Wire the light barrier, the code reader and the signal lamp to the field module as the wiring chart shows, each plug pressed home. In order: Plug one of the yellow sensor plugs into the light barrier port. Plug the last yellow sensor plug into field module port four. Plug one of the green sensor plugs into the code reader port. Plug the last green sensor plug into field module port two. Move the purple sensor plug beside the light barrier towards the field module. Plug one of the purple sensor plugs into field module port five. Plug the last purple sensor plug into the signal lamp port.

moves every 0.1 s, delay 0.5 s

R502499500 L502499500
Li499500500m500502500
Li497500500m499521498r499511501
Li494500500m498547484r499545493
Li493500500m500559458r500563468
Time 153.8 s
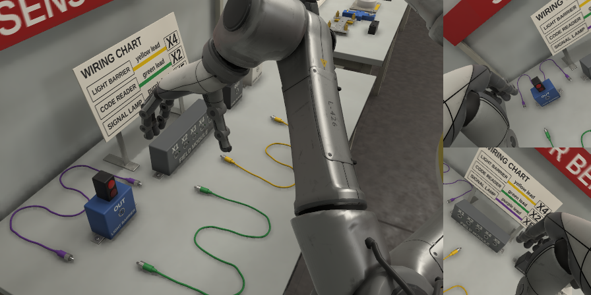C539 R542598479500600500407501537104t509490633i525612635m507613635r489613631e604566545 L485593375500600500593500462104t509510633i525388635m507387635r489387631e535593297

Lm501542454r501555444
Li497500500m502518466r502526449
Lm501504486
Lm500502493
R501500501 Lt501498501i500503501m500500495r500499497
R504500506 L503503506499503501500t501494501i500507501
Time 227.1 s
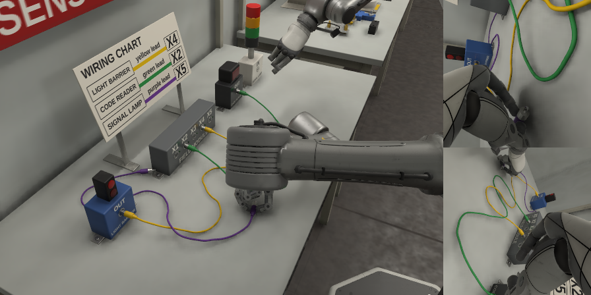C539 R540643526456587523454500411012t516530622i518571624m507547580r489544571e652568559 L517681414492579439599500487003t518461623i518434624m507451567r489454560e512601369

L500484499i500501500m500501508r500501506e501473506
L498472499501501500500i500502500m500500506r500501505e502467501
L496464501501503499500r500501504
L486467503503508499500
L476475506505513499500m500500501
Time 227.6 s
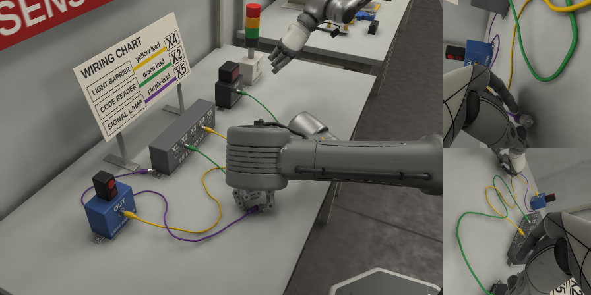C539 R540643526456587523454500411012t516530622i518571624m507547580r489544571e652567559 L517681414492579439599500487012t517468622i518427624m507453572r489455564e512601369

L470483507506516499500
L468489507506517498500
L468492507506517497500
L469493507507517497500e504493468
L468493506507518497500
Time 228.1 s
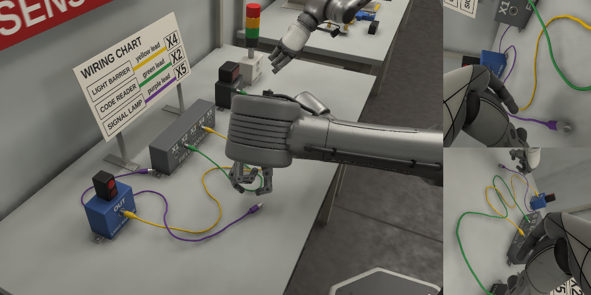C539 R540643526456587523454500411012t516530622i518571624m507547580r489544571e652567559 L512666415487581443598500478013t516470622i518429624m507453579r489456571e513586366

L468492505507518497500
L468492505507517496500
L467494506506517496500
L467495507506518496500e504500482
L467495507506518495500
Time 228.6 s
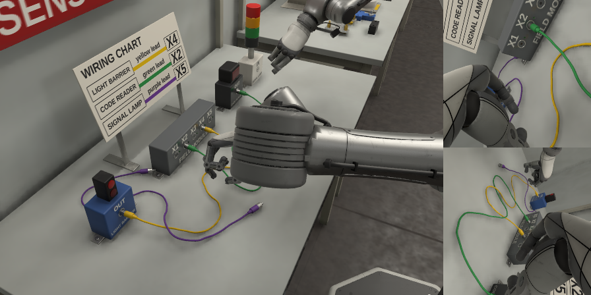C539 R540643526456587523454500411012t516530622i518571624m507547580r489544571e652567559 L494661421476587457586499449012t516470622i518429624m507453580r489456571e514580349

L466495506506517495500
L466497507506517494500
L465499510506517494500
L464502513507516494500
L464508517508514494500
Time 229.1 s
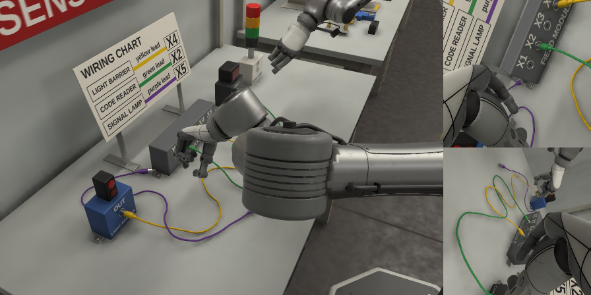C539 R540643526456587523454500411012t516530622i518571624m507547580r489544571e652567559 L476658425472593475564499423012t516470622i518429624m507453580r489456571e517578336

L463511520509512494500e490520532
L468515522508510494500e488543529
L474521522507509494500e490553531
L484522519505506497500
L494521516503502499500
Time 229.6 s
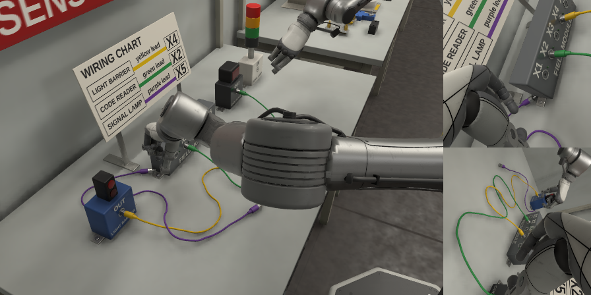C539 R540643526456587523454500411012t516530622i518571624m507547580r489544571e652567559 L457658432478597492538501407012t516470622i518429624m507453580r489456571e517576338

L499516512
L500512509
L500506505
L501502500
hold
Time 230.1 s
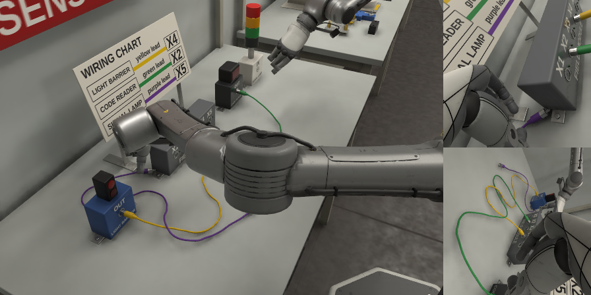C539 R540643526456587523454500411012t516530622i518571624m507547580r489544571e652567559 L443668444488599507523510403012t516470622i518429624m507453580r489456571e512594354

hold
hold
L501499499
hold
L501500500
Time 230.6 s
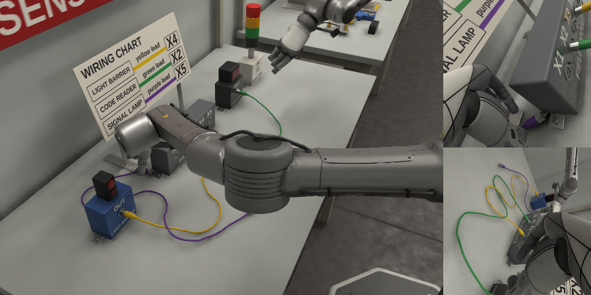C539 R540643526456587523454500411012t516530622i518571624m507547580r489544571e652567559 L443673447488599507523510403012t516470622i518429624m507453580r489456571e512600359

L501501501
L501502502
L500503502
L500503501
L500503501
L501503501
L501504502
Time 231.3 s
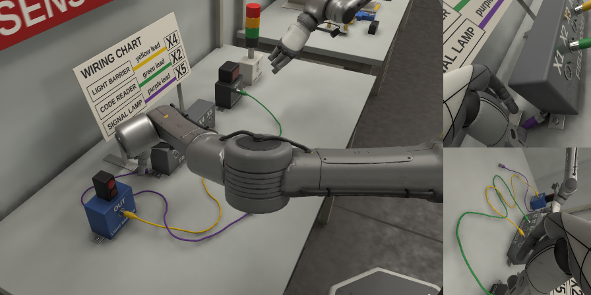C539 R540643526456587523454500411012t516530622i518571624m507547580r489544571e652567559 L443674448488599508523510403012t516470622i518429624m507453580r489456571e511600359

L501504501
L502504501
L502504500
L502505500
L502504499
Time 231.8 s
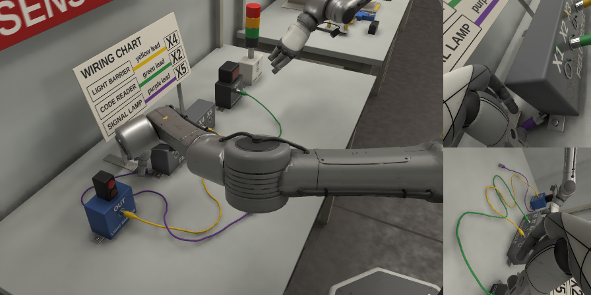C539 R540643526456587523454500411012t516530622i518571624m507547580r489544571e652567559 L442676449488599508523510403012t516470622i518429624m507453580r489456571e512602361

L502503499
L501503499
L501503499
L501503498
L501502498
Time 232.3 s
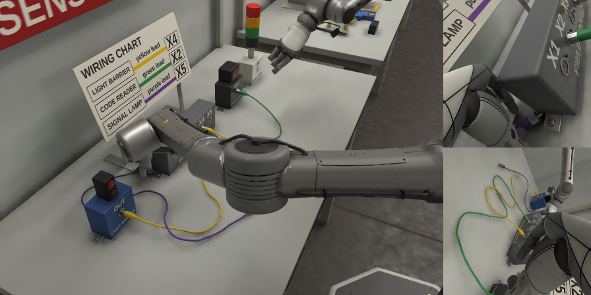C539 R540643526456587523454500411012t516530622i518571624m507547580r489544571e652567559 L442679450488599507523510403012t516470622i518429624m507453580r489456571e512604363

L501502499
hold
hold
Lt500499500i500501500
L502501498t501495500i501505500
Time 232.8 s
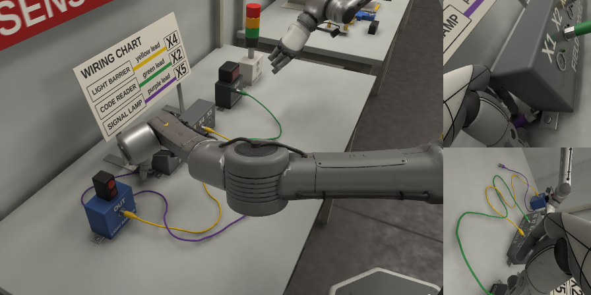C539 R540643526456587523454500411012t516530622i518571624m507547580r489544571e652567559 L442681450488599508523510403012t516470622i518429624m507453580r489456571e512606363

hold
L501501499t501495500i501505500
Lt501495500i500505500
Lt501495500i500505500
Lt501495500i500505500
Lt500496499i501504498
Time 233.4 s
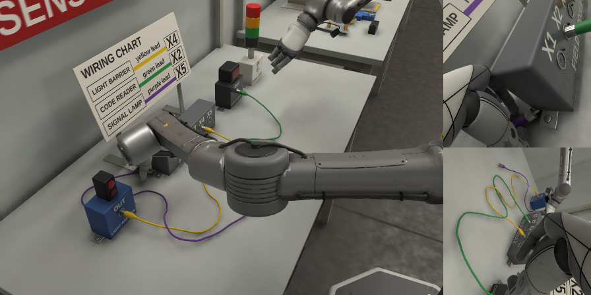C539 R540643526456587523454500411012t516530622i518571624m507547580r489544571e652567559 L442682450488599508523510403009t517467622i518431624m507453580r489456571e512607363

Lt501489495i502512493m500500497r500500498
L502500498t502481492i504518489r500500497
L500495494t502480491i504519489m500500496r500500497e500498500
R501499499 L498488490t502479491m500500497r500500497e499493498
R504499503500503500500 L499476485499501501500t502480491m500500497r500500497
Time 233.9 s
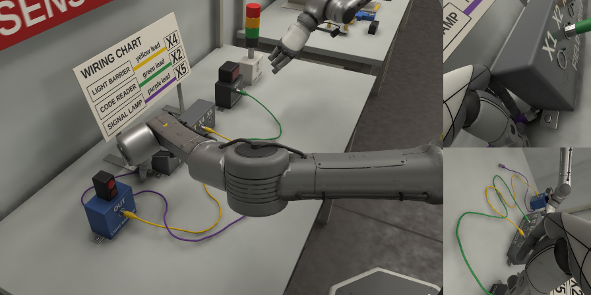C539 R540643526456587523454500411012t516530622i518571624m507547580r489544571e652567559 L442682450488599508523510403002t517462623i518436625m507453580r489456571e512607364

R507499507501507501500 L502465480498500501500t502480491m500500497r500500497
R511500512501511501500 L510458477496499502500t502480491m500500497r500499497
R514500517500514501500 L519458476495497503500t502480491m500500497r500499497
R516501520501515502500 L532468479495494502500t502480491m500500497r500499497e508449475
R516501522501517502500 L544480482496492502500t502480491m500500497r500499497e511451477
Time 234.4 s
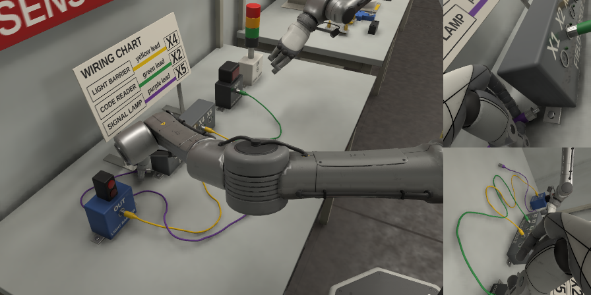C539 R540643526456587523454500411012t516530622i518571624m507547580r489544571e652567559 L441679448488599507523510403000t518461622i519437623m507453575r489456567e512605362

R516501523501517501500 L552488485496491502500t502480491m500499497e511467475
R516501523501517501500 L555492491497490501500t502480491r500499499
R516501522502518501500 L553494503497487501500t502480491m500499499
R516501523502518501500 L549495518498484501500t502480491
R516501524502517501500 L542498532499482501500t502480491e492507531
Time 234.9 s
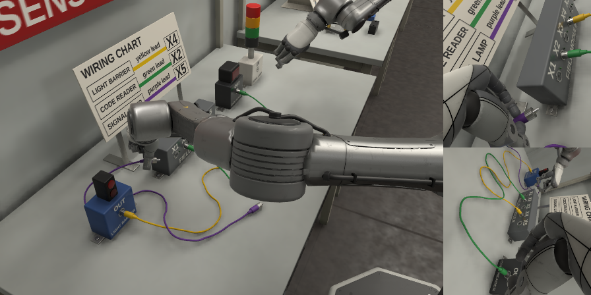C539 R547643536461586534434500425012t516530622i518571624m507547580r489544571e661571559 L451660436483599498529503404000t518461622i519438623m507453570r489455562e514582347

R517502524502517501500 L535502541499482500500t502480491e491505548
R515501524501517501500 L532503546499482500500t502480491
R514500523501517501500 L531503546498482501500t502480491
R514500520502516500500 L531502545498483501500t502480491e501503567
R513500517502514500500 L531501544499483501500t502480491e506502566
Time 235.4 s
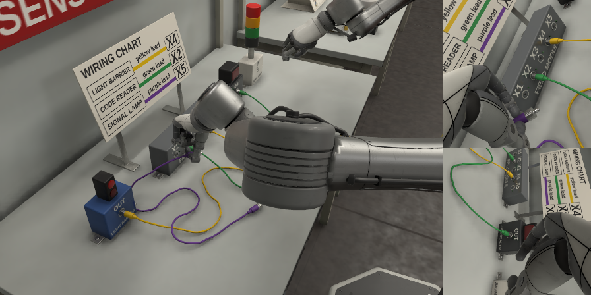C539 R556644550474584547413500451012t516530622i518571624m507547580r489544571e671574559 L479656438481598489552501415000t518461622i519438623m507452568r489454560e517575338

R511500514502511500500 L530502544499482501500t502480491e511505567
R508500512502509500500 L530504544499483501500t502480491e516508568
R506499510501508500500 L529510544499484501500t502480491e520512565
R505499506501506500500 L527515543499485501500t502480491
R503499502 L525520541499487501500t502480491
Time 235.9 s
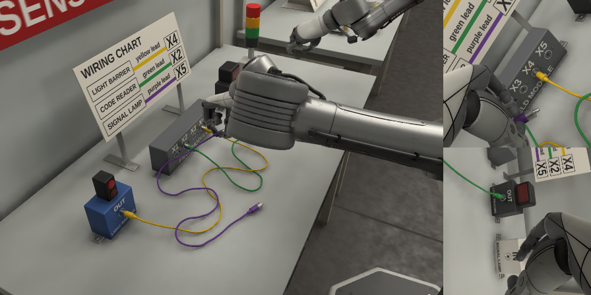C539 R563645562488583554402500478012t516530622i518571624m507547580r489544571e676574557 L494658460485597482575499434000t518461622i519437623m507452568r489454560e514578367

L524523538500488501500t502480491
L519524533501490500500t502480491
L515525527502493500500t502480491
L509525518503496500500t502480491e517522522
L505523511504498500500t502480491
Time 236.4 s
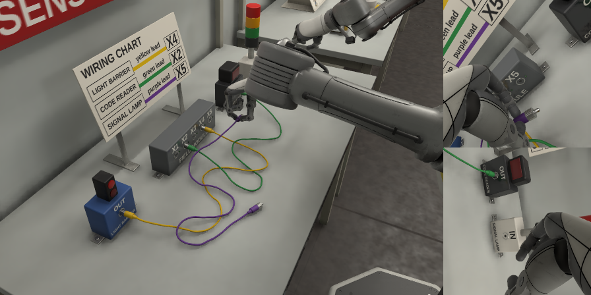C539 R568646569497582557400500495012t516530622i518571624m507547580r489544571e677575557 L509662485491597476592499461000t518461622i519437623m507452568r489454560e523583402

L503518505504499500500t502480491
L502513503503500500500t502480491
Lt502480491
L501502499t502480491
Lt502480491
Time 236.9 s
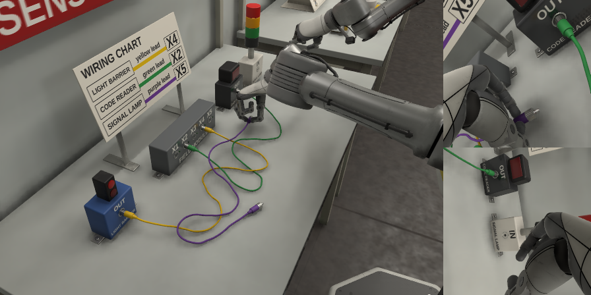C539 R568646570497582557400500495012t516530622i518571624m507547580r489544571e677574557 L519677503495597476598499478000t518461622i519437623m507452568r489454560e535596423

Lt502480491
Lt502480491
Lt502480491
R500498498 Lt502480491
Lt502480491
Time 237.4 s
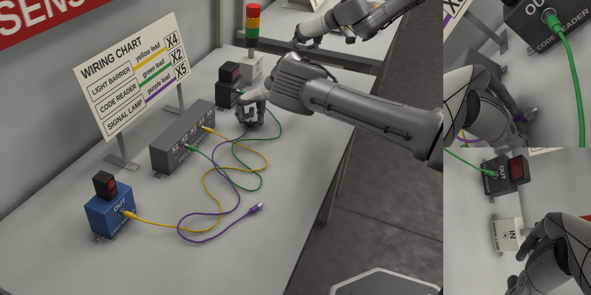C539 R568646570497582558400500495012t516530622i518571624m507547580r489544571e677574557 L519682505496598480598500478000t518461622i519437623m507452568r489454560e536601424

Lt502480491
Lt502480491
Lt502480491
Lt502480491
L500500499t501490496i502510495
L499500500t500501500i500501500
L499500500i500499500
hold
Lt500500499i500499500
Lt500501500i500499500
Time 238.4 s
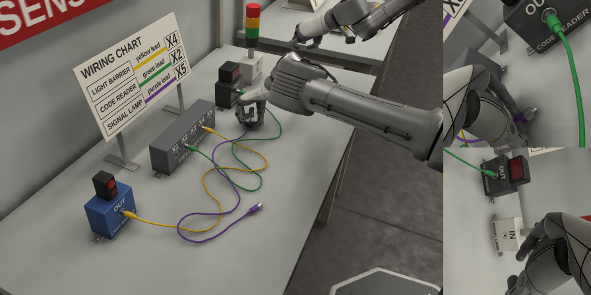C539 R568645569497582557400500495012t516530622i518571624m507547580r489544571e677574557 L519682505496598480598500478000t518461622i519437623m507452568r489454560e536601424

Lt499505500i499495500m500500501
Lt499507501i499492500m500501506r500502505
L500494498t499506500i499494500m500502508r500501506
L500485497t500502500i500498500m499501508r500501506
L500474496m499500506r500501506
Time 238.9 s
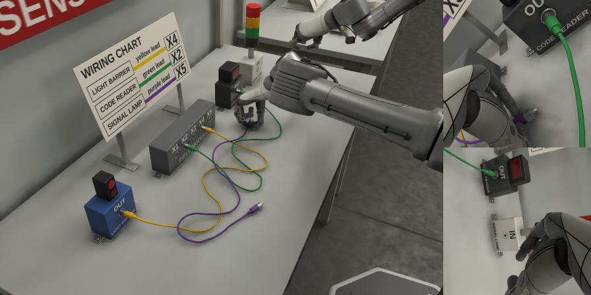C539 R568645569497582557400500495012t516530622i518571624m507547580r489544571e677574557 L519682505496598480598500478003t517463622i519436624m507452568r489454560e536601425

L500463495e496476494
L498455491500501500500m500500502r500501503e494470491
L494452486499502500500m500500502r500500502e491468484
L489457475498505500500r500500501e485470475
L484467463497509500500e479474464
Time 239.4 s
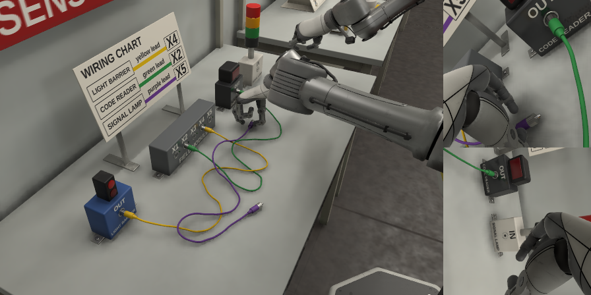C539 R568646570497582557400500495012t516530622i518571624m507547580r489544571e677574557 L519679505495598480598500478013t516470622i518429624m507454576r489455566e536599424

R497500494500501500500 L481479455497511500500m500499500e477480457
R492502487500503500500 L481488450496512500500e477486451
R484504478500506500500 L481491449496513501500e480487450
R477507471500509500500 L481492449496513501500e483488448
R473508465500510500500 L480491449496512501500e487489447
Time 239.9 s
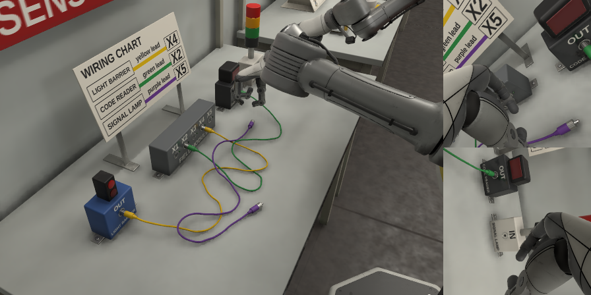C539 R568645570497582557400500495012t516530622i518571624m507547580r489544571e677574557 L516657498494598479597500474012t516469622i518429624m507454580r489456571e530583415

R471508460500511500500e434509506 L480492447497512501500e490491443
R469508458501512500500e427509501 L481491446497512501500e493492440
R467508459501512500500e425510495 L481491446497512501500e497493440
R467508460500512499500e426511489 L481491448497513502500e501495440
R468507460500512499500e428510483 L482491449497513502500e506495441
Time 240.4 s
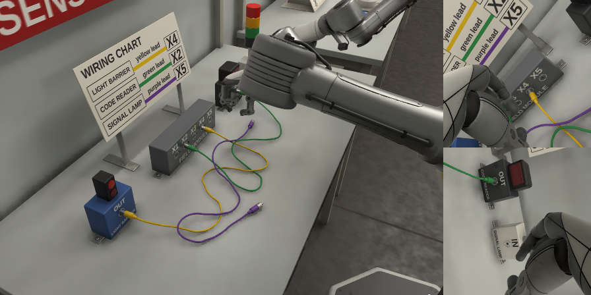C539 R563647563501582557400500502012t516530622i518571624m507547580r489544571e665576560 L507650475487596476589501454012t516469622i518429624m507453580r489456571e519574387

R468507459501512500500e430512477 L483493448497513502500
R468508460501512500500e434511472 L483494446498513502500
R468509461500512500500 L483494445498513502500
R469510462500511500500 L483494447498512502500
R473514465501509500500 L484495448499513502500
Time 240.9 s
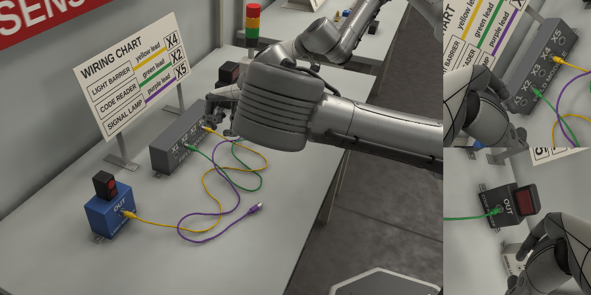C539 R545653540515582555403500526012t516530622i518571624m507547580r489544571e628582559 L494645444477594475574500433012t516469622i518429624m507453580r489456571e516569354

R477518470501506501500 L484496448499513502500e529498450
R483520477500503501500 L484494448499513502500
R489520484 L484493449498513502500
R493518490500500501500 L484494449498513502500
R495514493 L483494449499513503500
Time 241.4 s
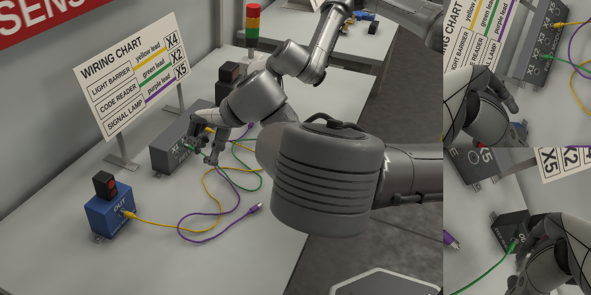C539 R528658518528582550412501547012t516530622i518571624m507547580r489544571e594588544 L484641415467592478555500416012t516469622i518429624m507453580r489456571e526569320

R497509495 L483494451499513503500
Re497500496 L484495454499512502500e512498492
R501500500499500500500 L486494459499510502500e515496490
R502499501 L489494465499509502500e511498493
L492495472499507502500e507500495
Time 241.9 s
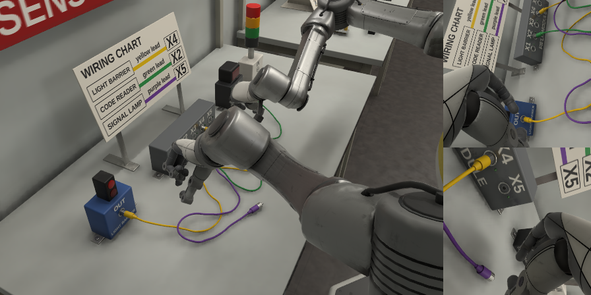C539 R518669506531582549415500553012t516530622i518571624m507547580r489544571e580597532 L475639386458590486532499405012t516469622i518429624m507453580r489456571e544568295

L495495479499506501500
L498497486499504500500
hold
L501499500499500500500
hold
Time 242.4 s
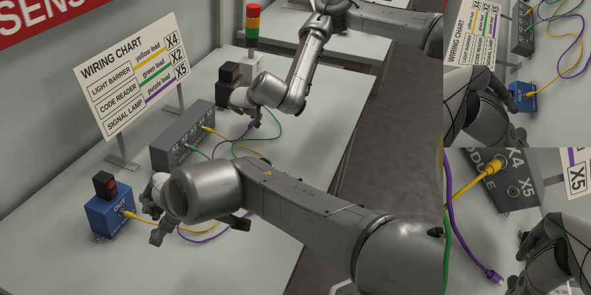C539 R517672505531582548415500553012t516530622i518571624m507547580r489544571e579599531 L466637362452587495511500401012t516469622i518429624m507453580r489456571e556567286

hold
hold
hold
R501499502
hold
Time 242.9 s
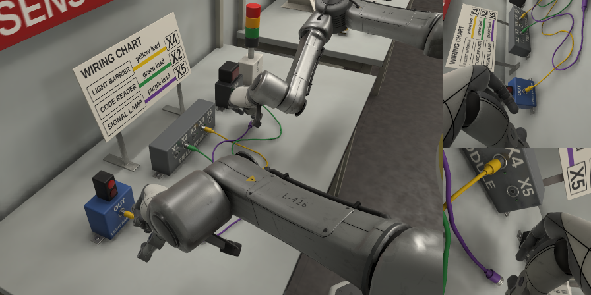C539 R517671505531582548415500553012t516530622i518571624m507547580r489544571e579598531 L464636356451587498504500400012t516469622i518429624m507453580r489456571e558567284

R502500501
hold
L502499501
hold
R503501501500497500500
R505503501500494500500
R507505501500491500500
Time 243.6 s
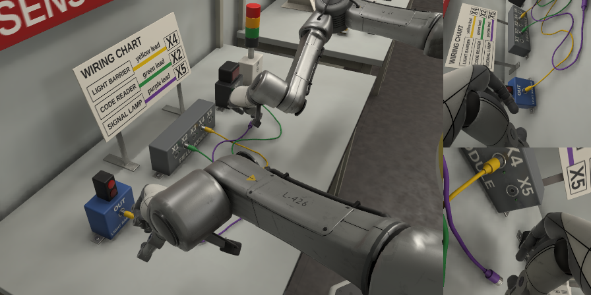C539 R518671505531582548415500553012t516530622i518571624m507547580r489544571e579598531 L464636356451587497505500400012t516469622i518429624m507453580r489456571e558567284

R508507500500489500500
R507511500500490500500
R505514501500492501500
R503515501
R503514501500498500500e499507499
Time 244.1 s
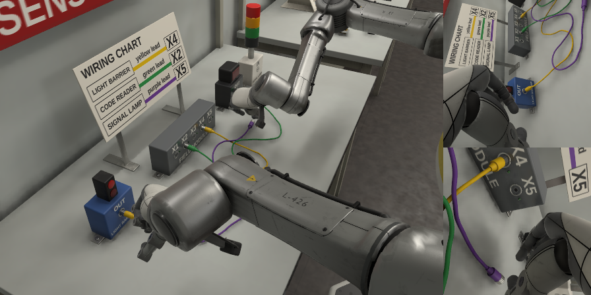C539 R518673505528582550412500548012t516530622i518571624m507547580r489544571e580598532 L464636356451587497505500400012t516469622i518429624m507453580r489456571e558567284

R502511501
R501506501
R501503500
hold
R502501501i500499500
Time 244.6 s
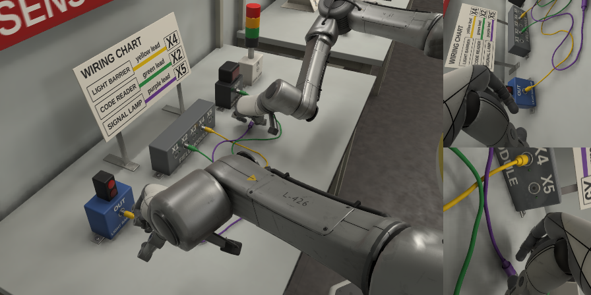C539 R520680505520582554406500535012t516530622i518571624m507547580r489544571e584602536 L464636356451587497505500400012t516469622i518429624m507453580r489456571e558567284

L501499501
Rt500502500i500498500
Rt501505500i501495500
R502502500
Rt501505500i501495500
Rt501505500i501495500
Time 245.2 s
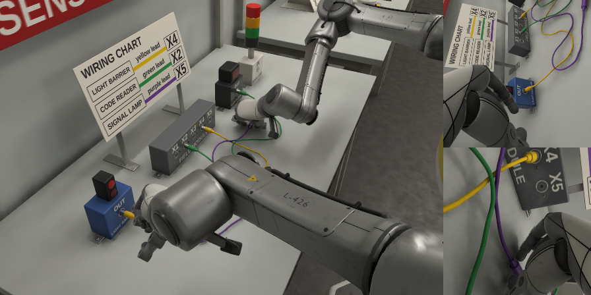C539 R520682506519582554406499534012t516530622i518571624m507547580r489544571e583603535 L464636356451587497505500400012t516469622i518429624m507453580r489456571e558568284

Rt501505500i501495500
Rt501505500i501495500
Rt500501500i500499500
Rt500507497i501492496m500500499r500500499
Rt501514494i503485492m500500497r500500497
R502501501t502520491i504480489m500500496
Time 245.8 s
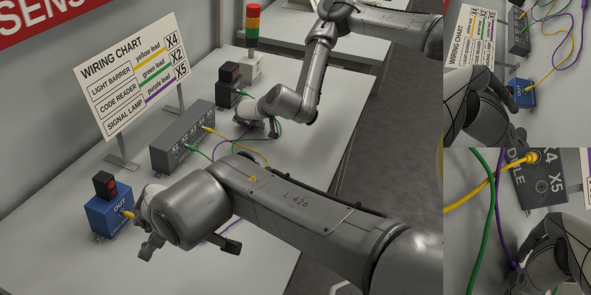C539 R520682505519582554406499535005t517536622i518568624m507547580r489544571e583603535 L464636356450587497505500400012t516469622i518429624m507453580r489456571e558568284

R502492501t502519492i504482491r500500497
R502481500t502519492m500500497r500500497
R501466499500499500500t501516493i499485492m500500497r500500497e503478503 Le497498502
R501458498499496500500t501510497i492491496m500500497r500500497e506472505
R500464494498487501500t502508497i492492496m500500497r500501497e512474510
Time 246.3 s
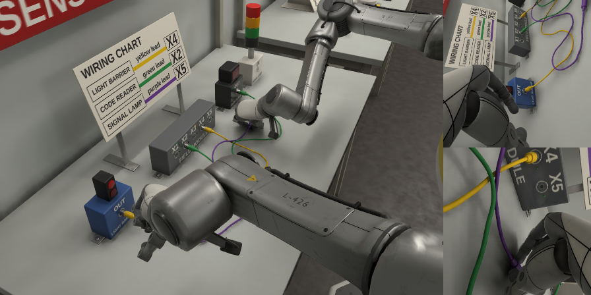C539 R520682505519582554406499535000t518539622i519565623m507547578r489544570e583603535 L464636356451587497505500400012t516469622i518429624m507453580r489456571e558568284

R499476488498477502500t502508498i498492497m500500497r500501497
R498487486497471502500t502509496m500500497r500501497
R497495486496469502500t502512495i501490495m500501497r500501497
R497499487495468501500t503514494i502487494
R497501487495468501500t503516494i503486493r500501499e526499518
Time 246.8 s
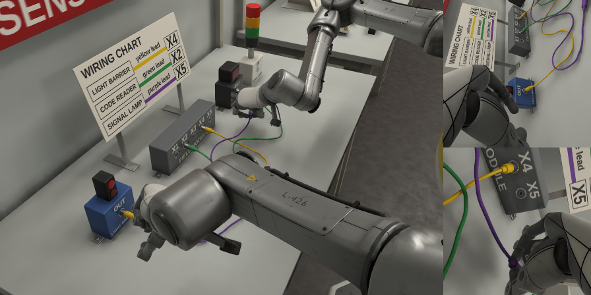C539 R520670505518582554405500532000t518540622i522565623m507547573r489544565e585595537 L464636356451587497505500400012t516469622i518429624m507453580r489456571e558567284

R494504488495468501500t503517492i503484492m500501499e522500514
R491507490495468500500t503519491i503482491
R488509492495469499500t503519491
R487511494495470499500t503519491
R486510496495472499500t503519491
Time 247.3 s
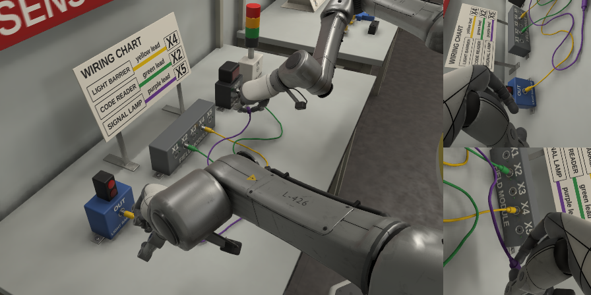C539 R517663497488585551402498481000t518540622i519565623m507548569r489546561e597590546 L464636356451587497505500400012t516469622i518429624m507453580r489456571e558567284

R484509498496475499500
R480506503497483499500
R477504509498491499500
R480502510
R486500509
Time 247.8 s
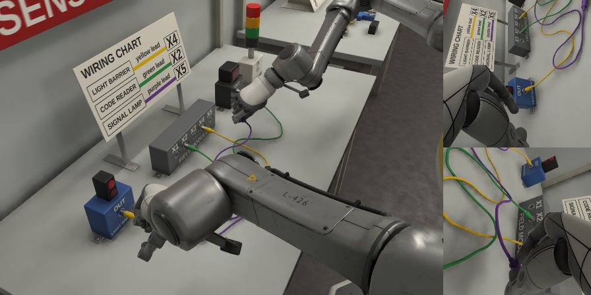C539 R511667491465589530429496430000t518540622i519565623m507549568r489546561e604589551 L464636356451587497505500400012t516469622i518429624m507453580r489456571e557567284

R494499505t503517493i503484492r500501499
Rt502511495i501490495m500500499
Rt502508497i501493497
Rt502508497
R501500500500500501500t502508497
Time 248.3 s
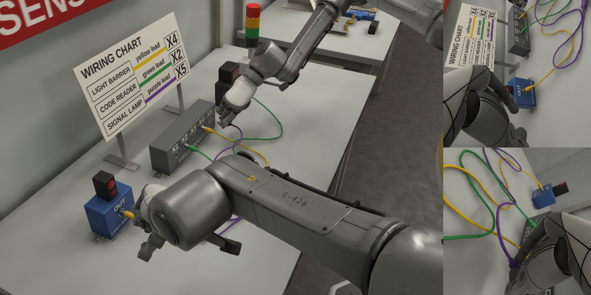C539 R499671492460590516450494413000t518540622i519565623m507549568r489546561e597583545 L464636356451587497505500400012t516469622i518429624m507453580r489456571e558567284

R501501500501499503500t502508497m500500501
R501501501503499506500
R500500502504499508500
R500500503504500508500t502509496i501491496
R499500502503500506500t502508497i501492497
